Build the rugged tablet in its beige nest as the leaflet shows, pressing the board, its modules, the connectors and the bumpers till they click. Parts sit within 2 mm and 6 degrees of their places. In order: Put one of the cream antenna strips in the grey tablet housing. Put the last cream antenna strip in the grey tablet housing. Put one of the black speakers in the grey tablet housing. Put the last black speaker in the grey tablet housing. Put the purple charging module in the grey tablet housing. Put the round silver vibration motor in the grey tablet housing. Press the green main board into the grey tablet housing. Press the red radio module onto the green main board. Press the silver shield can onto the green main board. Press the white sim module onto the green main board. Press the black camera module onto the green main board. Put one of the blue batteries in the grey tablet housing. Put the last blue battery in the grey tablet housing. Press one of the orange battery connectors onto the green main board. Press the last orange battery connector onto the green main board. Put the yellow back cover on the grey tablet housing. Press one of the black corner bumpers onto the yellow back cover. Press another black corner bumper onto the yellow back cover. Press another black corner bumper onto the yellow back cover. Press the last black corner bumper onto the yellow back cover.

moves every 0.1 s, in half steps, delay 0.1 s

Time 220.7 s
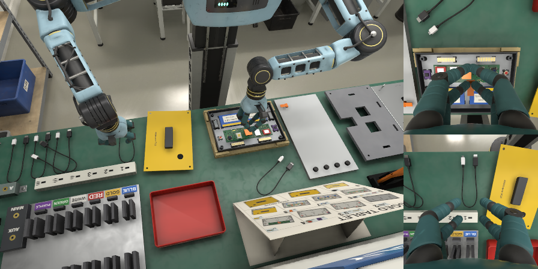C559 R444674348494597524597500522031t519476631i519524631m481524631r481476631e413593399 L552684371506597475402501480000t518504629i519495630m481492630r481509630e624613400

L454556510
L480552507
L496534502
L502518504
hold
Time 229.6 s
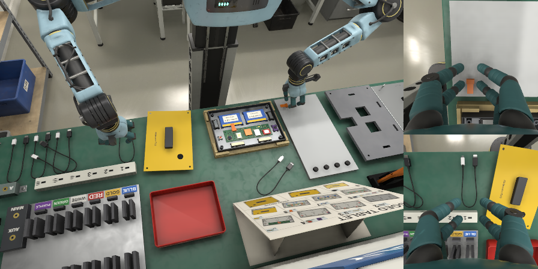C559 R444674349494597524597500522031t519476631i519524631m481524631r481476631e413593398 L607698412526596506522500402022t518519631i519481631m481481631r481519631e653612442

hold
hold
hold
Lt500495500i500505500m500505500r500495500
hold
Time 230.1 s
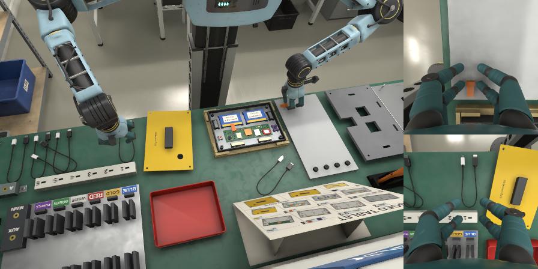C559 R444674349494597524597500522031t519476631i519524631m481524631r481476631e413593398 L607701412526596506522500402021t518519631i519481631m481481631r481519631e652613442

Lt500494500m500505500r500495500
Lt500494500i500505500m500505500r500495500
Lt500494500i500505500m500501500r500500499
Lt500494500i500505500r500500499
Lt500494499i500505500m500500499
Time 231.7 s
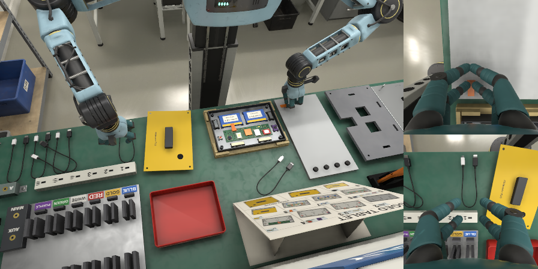C559 R444674349494597524597500522031t519476631i519524631m481524631r481476631e413593398 L607700412525597506522500402000t518504631i519493631m481492629r481510629e652612442

L501462503t500491496i500513493m500509496r500491496
L501456503t500490495i500515492m500510495r500490495
L501458503i500516492m500511494r500489495
L501468503t500489494i500517491m500513493r500488494
Lt500488494i500518491m500514493r500486494
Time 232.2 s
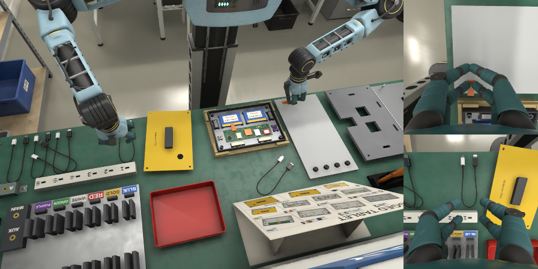C559 R444674349494597524597500522031t519476631i519524631m481524631r481476631e413593398 L607694412525597505522500402000t518504630i519493630m481492629r481509629e654609443

Li500519490m500515493r500485493
Lt500487493i500520489m500516492r500484492
Lt500486493i500521488m500517491r500483491
Lt500485492i500523487m500518490r500482490
Li500524486m500519489r500481489
Lt500484491i500525485m500520488r500480488
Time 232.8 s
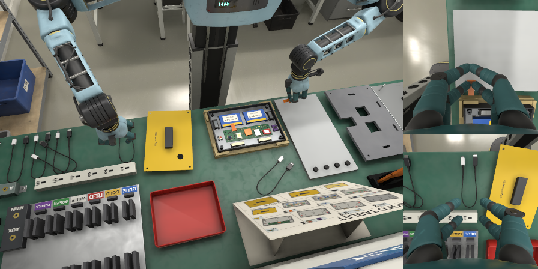C559 R444674349494597524597500522031t519476631i519524631m481524631r481476631e413593398 L607691412526596506522500402000t518503630i519493630m481492629r481509629e654609444

Li500526484m500521487r500478487
L500490500t500483490i500527483m500522486r500477487
L500476500499502502500t500482489i500528482m500524485r500476486
L500464484499512502500t500481489r500475485
L501460463500524500500t500481488i500529480m500526484r500474484
L500466437500540500500t500480488i500530479m500526483r500473483
L497480417500552500500t500480487i500531478m500527482r500472482
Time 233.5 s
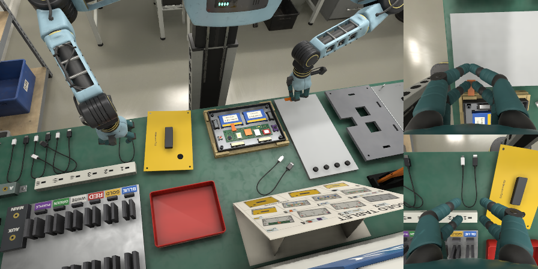C559 R444674349494597524597500522031t519476631i519524631m481524631r481476631e413593398 L607686410525597504516500401000t518503630i519493630m481492629r481510629e655607444

L492490410498562499500t500479486i500532477m500528480r500471481e488500449
L488496410498564499500t500478486i500533476m500529479r500470480
L481498417498566499500t500478486i500534475m500530479r500469479
L473498427498566499500t500477485i500535474m500531478r500468478
L463498437498566499500t500477484i500536473m500532476r500468477
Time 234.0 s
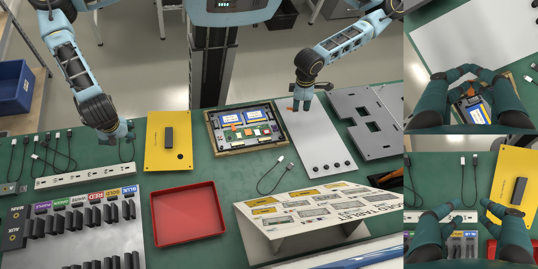C559 R444674348494597524597500522031t519476631i519524631m481524631r481476631e413593399 L605684391525597494474500404000t518503630i519493630m481492629r481510629e653607434

L455498446497566501500t500476484i500536472m500533476r500467476
L445498456497566501500t500476483i500537470m500534474r500466475
L435500469499566502500t500475482i500538469m500534473r500465473
L424500479499566502500t500474482i500538468m500535472r500464473
L417498488497566501500t500474481i500539467m500536471r500464471
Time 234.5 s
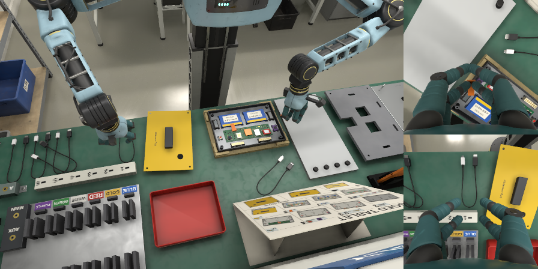C559 R444674349494597524597500522031t519476631i519524631m481524631r481476631e413593399 L595684379519597482432500427000t518503629i519493630m481492629r481510629e648609425

L410500496497566501500t500473481i500540466m500537470r500463471
L404504502499566502500t500473480i500540465m500537469r500462470
L412520504499556502500r500462469e458514452
L431542506500544500500
L458552505500528500500
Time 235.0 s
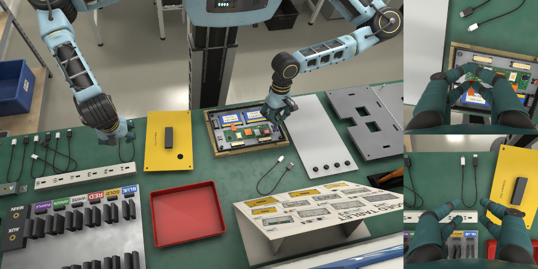C559 R444674349494597524597500522031t519476631i519524631m481524631r481476631e413593399 L576685377509596475406500466000t518502629i519493630m481492629r481510629e641612415

L478552506
L493538505
L500522504
L501508503499500502500
hold
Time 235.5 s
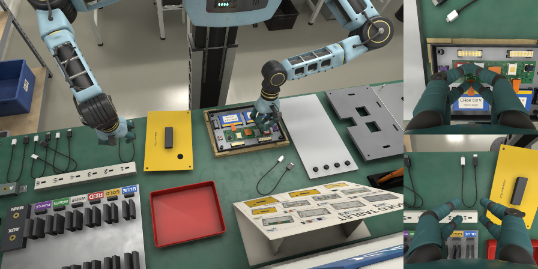C559 R444674349494597524597500522031t519476631i519524631m481524631r481476631e413593399 L570694378506596474402500478000t518502629i519493630m481492629r481510629e636616412

hold
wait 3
L503504502502500501500
L502506504503500502500
L501508503
L501508503
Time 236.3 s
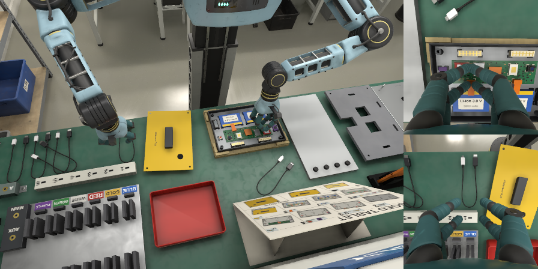C559 R444674349494597524597500522031t519476631i519524631m481524631r481476631e413593399 L570695378505597475402500478000t518502629i519493630m481492629r481510629e636616412

L501508503
L502508501
L502508501
L502508501
L501506503
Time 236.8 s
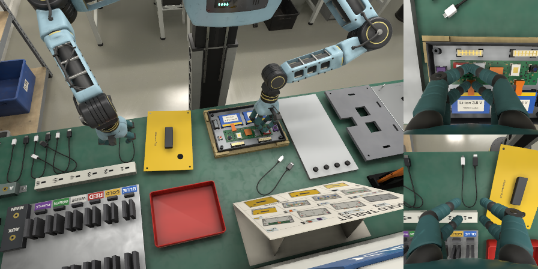C559 R444674349494597524597500522031t519476631i519524631m481524631r481476631e413593399 L570697378505597476402499478000t518502629i519493630m481492629r481510629e636617412

L501506503
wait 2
L501504503
L501500503r500463470
Lt500482488i500531477m500529480r500471480
Lt500501498i500509494m500508495r500491495
Lt500514501i500490500m500491501r500507501
Lt500515502i500487501m500488502r500510502
